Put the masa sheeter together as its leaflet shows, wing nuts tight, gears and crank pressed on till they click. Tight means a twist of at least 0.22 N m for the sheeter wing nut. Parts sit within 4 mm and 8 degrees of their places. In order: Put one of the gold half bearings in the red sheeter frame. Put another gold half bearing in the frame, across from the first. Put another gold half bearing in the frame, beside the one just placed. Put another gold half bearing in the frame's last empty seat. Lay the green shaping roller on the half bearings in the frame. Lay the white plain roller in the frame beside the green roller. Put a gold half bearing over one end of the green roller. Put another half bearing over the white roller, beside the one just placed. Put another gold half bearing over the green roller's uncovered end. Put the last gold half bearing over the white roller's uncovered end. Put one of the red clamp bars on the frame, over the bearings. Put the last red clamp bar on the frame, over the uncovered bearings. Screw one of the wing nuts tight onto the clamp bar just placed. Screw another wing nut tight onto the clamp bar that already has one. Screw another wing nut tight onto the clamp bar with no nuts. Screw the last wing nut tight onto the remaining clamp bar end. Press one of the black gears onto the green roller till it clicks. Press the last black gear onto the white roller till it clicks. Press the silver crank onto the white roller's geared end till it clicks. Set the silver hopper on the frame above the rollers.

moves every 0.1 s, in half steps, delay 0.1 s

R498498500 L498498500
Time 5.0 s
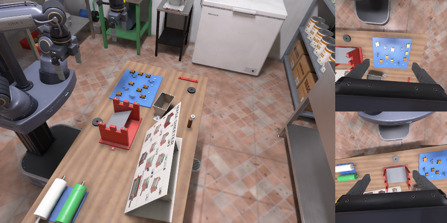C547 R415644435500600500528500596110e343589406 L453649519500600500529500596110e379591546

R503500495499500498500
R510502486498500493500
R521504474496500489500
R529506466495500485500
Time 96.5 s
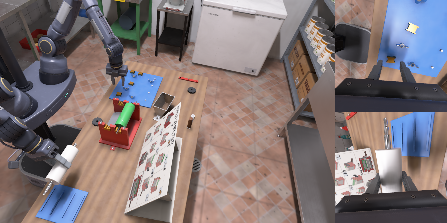C547 R420699357560579486423561519051e333596385 L449714498500600500600500491044e407602537

R525464533496500489500
R527466535498500489500
R528470536498500489500
R531474534497500487500
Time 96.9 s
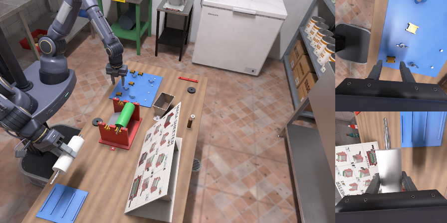C547 R426692364565574484428567518051e334594389 L449714498500600500600500491044e407602537

R533476533495500485500
R535480533494500482500
R537482534494500482500
R537484534496500483500
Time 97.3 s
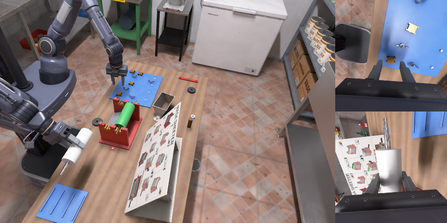C547 R434689371574565481437576515051e338593392 L449714498500600500600500491044e407602537

R537482534496500483500
R535484533496500483500
R533484535496500483500
R530486538497500487500
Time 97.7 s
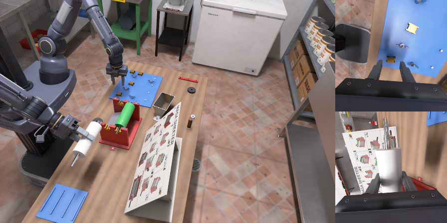C547 R442686378581555480447584513051e344594392 L449714498500600500600500491044e407602537

R525488541496500489500e527504500
R520490544e524504504
R516494545e522500511
R515494551500498498500e522498518
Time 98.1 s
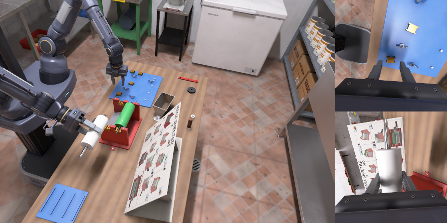C547 R447685387584550479451586512051e349594394 L449714498500600500600500491044e407602537

R511494548e520498519
R511496550e520500519
R511498550
R509496549
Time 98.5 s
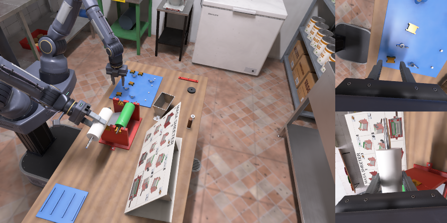C547 R450685398584550479451587512051e354594398 L449714498500600500600500491044e407602537

R509496549
R511496550
R510496552
R511496550
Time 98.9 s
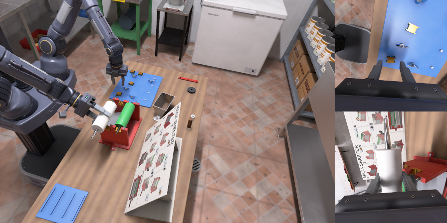C547 R453684408584550479451587512051e358593403 L449714498500600500600500491044e407602537

R511498550
R511498548
R509498549
R509500547
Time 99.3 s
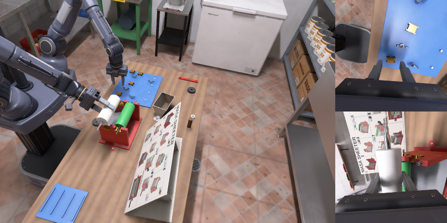C547 R455685419584550479451587512051e363594409 L449714498500600500600500491044e407602537

R508506543
R508516535
R504524526
R500528516e535516506
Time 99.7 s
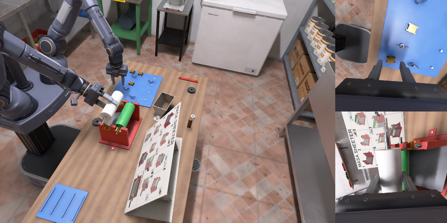C547 R457689427584550479451587512051e369596414 L449714498500600500600500491044e407602537

R500526510e532516504
R499520506e524514504
R499512504
R498506501
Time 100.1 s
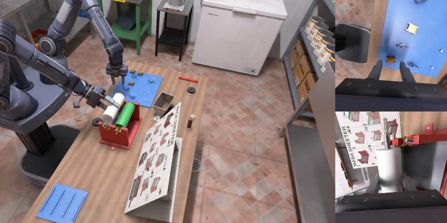C547 R458694428584550479451587512051e375599415 L449715498500600500600500491044e407602537

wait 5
R496496499
hold
hold
hold
R498498500
R498502500500502500500
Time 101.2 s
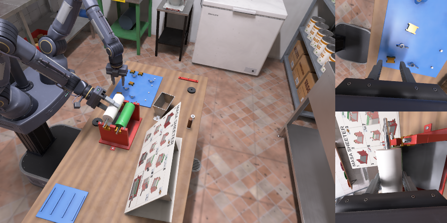C547 R458694428584550479451587512051e375599415 L449714498500600500600500491044e407602537

R498506500
R498506500
R498506500
R498506500
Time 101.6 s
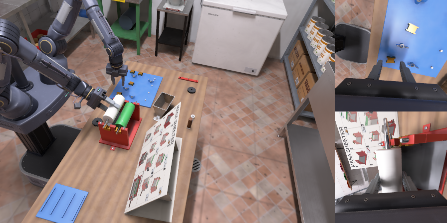C547 R458696428584550479451586512051e377600415 L449714498500600500600500491044e407602537

R498506500
R496506499
R496506501
R496508501
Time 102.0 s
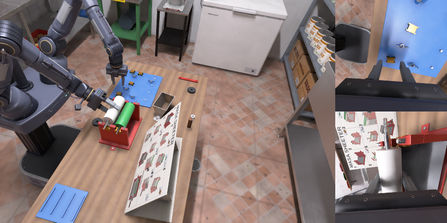C547 R458698428584550479451586512051e379601416 L449714498500600500600500491044e407602537

R496508499
R496506499
R498506500
R498506500
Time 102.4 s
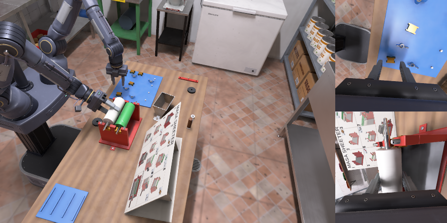C547 R458700428584550479451586512051e381602416 L449714498500600500600500491044e407602537

R498506500
R496506501
R498506501
R498508501
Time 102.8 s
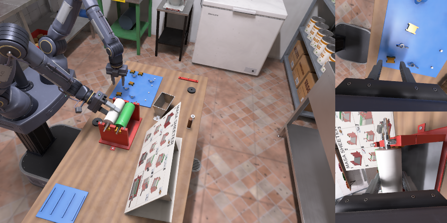C547 R458702428584550479451586512051e382603416 L449714498500600500600500491044e407602537

R498508500
R496506499
R496504499
R498506500
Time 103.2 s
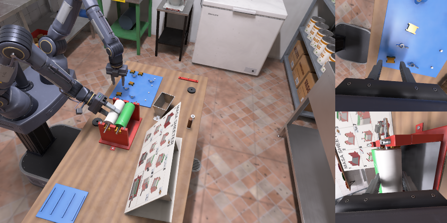C547 R458705428584550479451586512051e384605417 L449714498500600500600500491044e407602537

R498504500
hold
R498496500
hold
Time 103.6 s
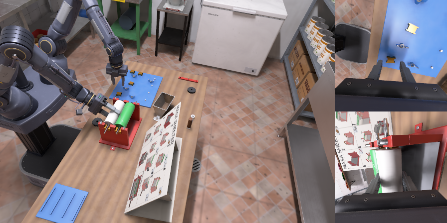C547 R458705428584550479451587512051e385605417 L449714498500600500600500491044e407602537

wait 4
R498498500500500500514
R498498500500500500510
hold
hold
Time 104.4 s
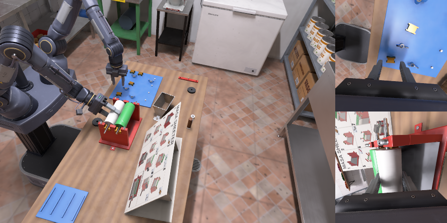C547 R458705428584550479451586512064e384605417 L449714498500600500600500491044e407602537

hold
hold
hold
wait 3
Re497496528
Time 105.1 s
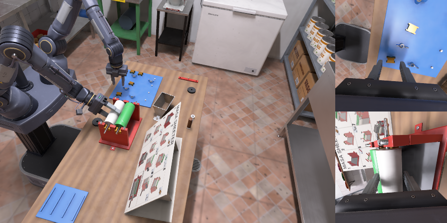C547 R458705428584550479451586512061e385605417 L449714498500600500600500491044e407602537

R498500500e492490558
Re489490573
Re489492573
Re489496573
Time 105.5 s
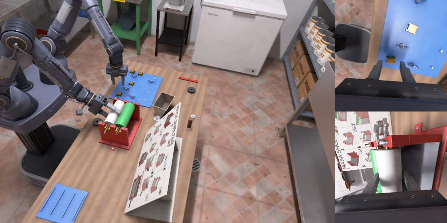C547 R458706428584550479451586512061e382603431 L449714498500600500600500491044e407602537

Re487502573
Re486506575
Re486510575
Re486514575
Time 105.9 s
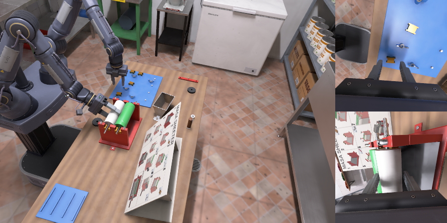C547 R458705428584550479451586512061e379604446 L449714498500600500600500491044e407602537

Re485518570
Re486520569
Re487524565
Re487526563
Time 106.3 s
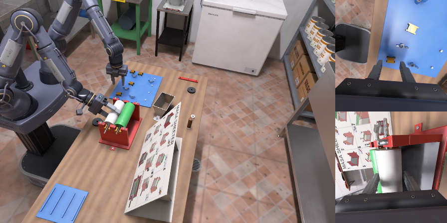C547 R458705428584550479451586512061e376608461 L449714498500600500600500491044e407602537

Re487530563
Re488532559
R489494502
R481488504 L498502500
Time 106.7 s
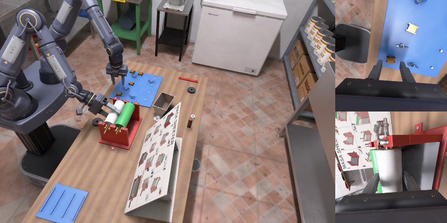C547 R457705429584550479451586512061e372613472 L449715498500600500600500491044e407602537

R470480505
R459476509 L496504499
R456468504 L496506499
R458462494 L499508498
